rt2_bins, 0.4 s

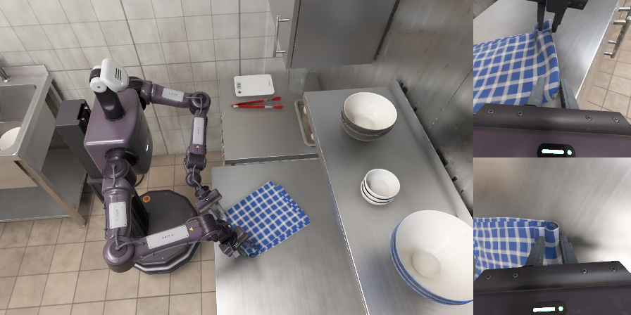R 521 -438 883, 51 -6 -86, -75 -52 -40, 26. L 428 -293 880, 52 -66 -54, -86 -42 -30, 26. Camera 463 -913 2172, 3 59 -81, 100 -8 -2

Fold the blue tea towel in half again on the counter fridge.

0 131 129 165 137 128 114 196 131 131 165 128 130 130 196
